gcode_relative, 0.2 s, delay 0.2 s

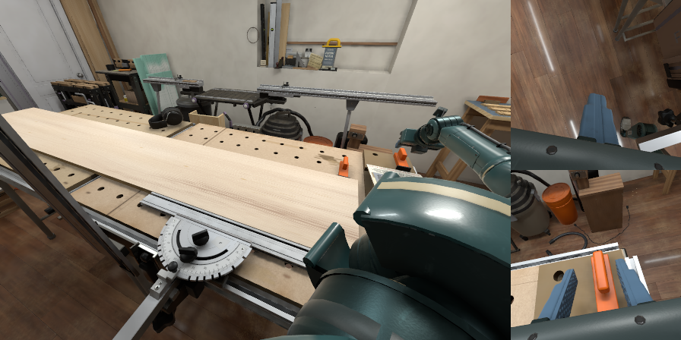R 137 -914 97, 30 -71 -64, -92 -39 0, 50. L 436 206 166, 31 1 -95, -16 -98 -7, 0. Base. Head -45 35. Camera 92 -62 432, 58 -58 -57, -71 -71 0

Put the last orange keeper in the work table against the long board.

T1 G91 G1 X1.7 Y-4.6 Z-10.7
